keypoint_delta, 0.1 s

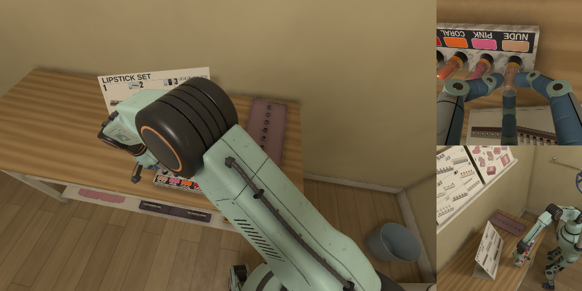R -210 663 361, 22 97 14, -74 7 67, 16, tips 0 -16 146, 14 8 146, -14 8 147. Base. Head -3 56. Camera 746, 0 83 56, 100 0 0

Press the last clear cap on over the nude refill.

R500506500489501510511499490t500509496i491494495m510492494 B500500500
